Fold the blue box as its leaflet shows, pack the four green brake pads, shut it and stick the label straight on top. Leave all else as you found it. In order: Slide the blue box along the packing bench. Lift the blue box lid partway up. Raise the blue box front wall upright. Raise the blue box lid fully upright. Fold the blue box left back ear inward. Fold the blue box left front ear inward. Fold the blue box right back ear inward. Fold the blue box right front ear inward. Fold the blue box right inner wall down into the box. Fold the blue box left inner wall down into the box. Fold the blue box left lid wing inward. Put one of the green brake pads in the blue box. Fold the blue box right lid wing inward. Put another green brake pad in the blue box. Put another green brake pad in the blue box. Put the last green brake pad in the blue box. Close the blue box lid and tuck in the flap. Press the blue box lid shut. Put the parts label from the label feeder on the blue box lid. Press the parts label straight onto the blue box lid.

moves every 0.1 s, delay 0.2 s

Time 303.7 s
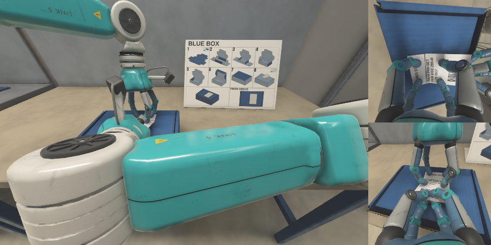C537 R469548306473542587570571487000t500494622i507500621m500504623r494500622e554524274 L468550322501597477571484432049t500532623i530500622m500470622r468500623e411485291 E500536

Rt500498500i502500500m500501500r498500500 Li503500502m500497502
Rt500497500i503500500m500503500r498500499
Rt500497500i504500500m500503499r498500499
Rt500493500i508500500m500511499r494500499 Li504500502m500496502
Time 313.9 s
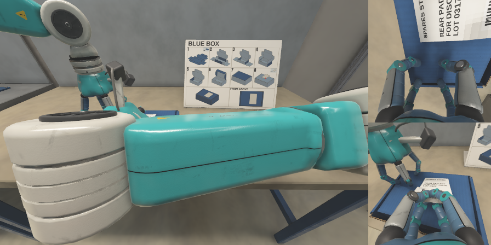C537 R469543309473542587570571487000t500495623i506500623m500506623r494500622e554522276 L444551326500600504571503430050t500532623i531500623m500468623r469500623e388481281 E500536

hold
hold
R499499500500501500500 L501495500r498500501
R499498500500502500500 L502486500
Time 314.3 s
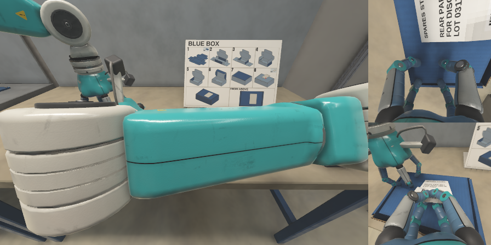C537 R469541309473542587570570488000t500495623i506500623m500506623r494500622e554522277 L444551326500600504571503430050t500532623i531500623m500468623r469500623e388482281 E500536

R499498499500502500500 L506480500499500500500
R499498499500502500500m500477483 L511481499496500500500t500499500r501500499
R499498499500503500500 L516483499495500500500
R499498500r525500480 L517484499494500500500
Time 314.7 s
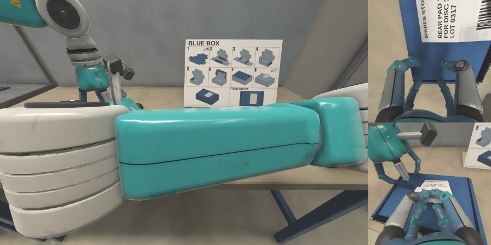C537 R469541309475542587570570486000t500495623i506500623m500506623r494500622e553522276 L445547326500600503571502430051t500532623i531500623m500468623r467500624e388479282 E500536

R499498499500502500500 L516485499494500500500
R499497499500502500500 L517485499494500500500
R498498499500502500500 L518488498495500500500
R498498499501502500500 L520492498496500500500
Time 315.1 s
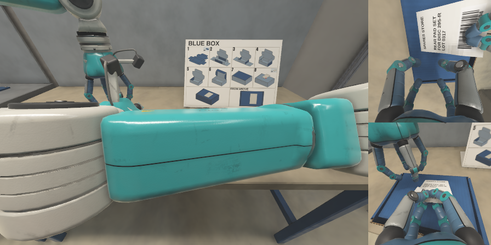C537 R468541309478542588569570483000t500495623i506500623m500506623r494500622e551522275 L452540326500600494571496430050t500531623i531500623m500468623r468500623e395477286 E500536

R499498499501503500500 L521495499497500500500
R499498499500503500500 L521496499497500500500
R499498499 L520496498497500500500
R499498499500502500500 L519496498497500500500
